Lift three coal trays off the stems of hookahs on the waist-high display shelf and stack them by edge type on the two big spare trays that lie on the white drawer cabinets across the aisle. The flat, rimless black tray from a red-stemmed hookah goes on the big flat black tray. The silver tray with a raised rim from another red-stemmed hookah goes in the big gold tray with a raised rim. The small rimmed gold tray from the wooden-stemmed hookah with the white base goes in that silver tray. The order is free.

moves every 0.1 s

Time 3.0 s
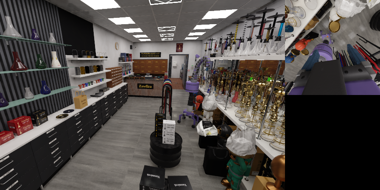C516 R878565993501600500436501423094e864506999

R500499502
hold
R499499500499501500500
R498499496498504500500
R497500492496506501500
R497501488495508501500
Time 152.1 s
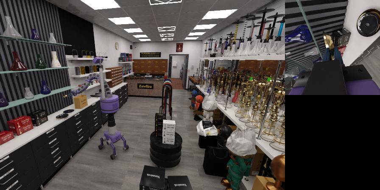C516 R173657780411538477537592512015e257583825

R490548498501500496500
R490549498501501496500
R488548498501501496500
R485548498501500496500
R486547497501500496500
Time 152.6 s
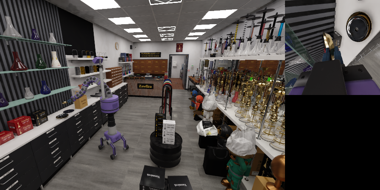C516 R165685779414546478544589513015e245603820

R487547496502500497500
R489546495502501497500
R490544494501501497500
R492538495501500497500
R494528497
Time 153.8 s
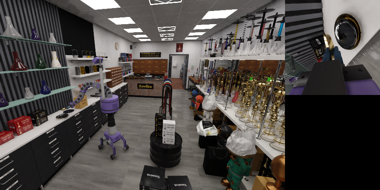C516 R158713776417552479549586515015e237626805

R500498500
hold
hold
hold
R494509499
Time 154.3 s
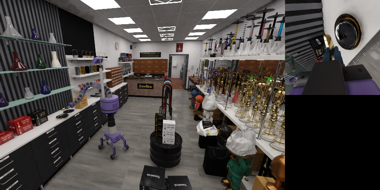C516 R157713776417552479549586515015e237626805

R485521497500500499500
R480528496
R480529495
R482528495
R487526495
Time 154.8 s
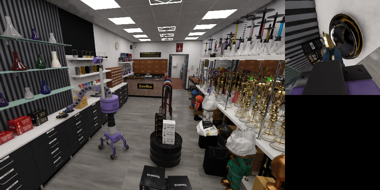C516 R147728774418553479551585516015e231642794

R492518497499500501500
R498514499
R500510499
R501509501
R502504500
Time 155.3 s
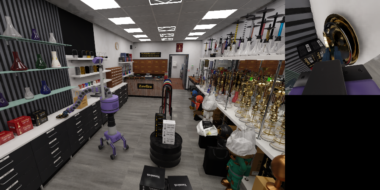C516 R144738773418552479550585515015e230652792

hold
hold
hold
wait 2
R501498500500500500517
hold
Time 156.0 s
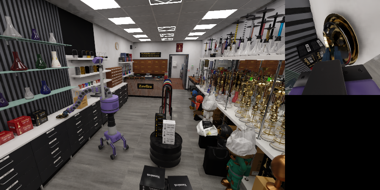C516 R145738773418553479550585515018e230652792

hold
hold
hold
hold
R502497500501500497500
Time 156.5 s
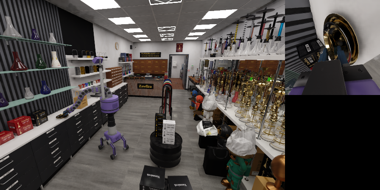C516 R145738773418553479551585515032e230652792

R502495499502500492500
R505495499503499490500
R511497502502500493500
R515499504501500496500
R514498503501500497500
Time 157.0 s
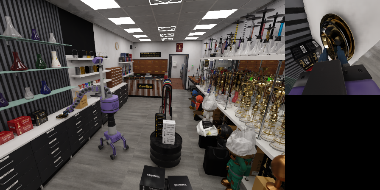C516 R149737773425563481560578518032e229645793

R513498504501500497500
R515499504
R516493504501500498500
R516483505
R516474504
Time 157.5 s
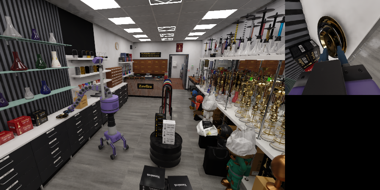C516 R156734776427566482563575519032e231638795

R519471503
R522468505499500501500
R525462507499500503500
R529459509499500504500e513468530
R530460508498500505500
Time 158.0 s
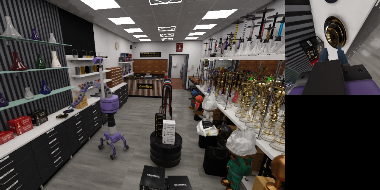C516 R169716779425563481560578518032e239621809

R526462507498499505500
R521468506499499504500
R514479505
R505489503
hold
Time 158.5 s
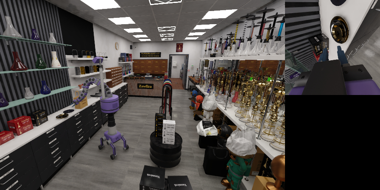C516 R178702782421558480556581517032e244611819

hold
hold
hold
hold
hold
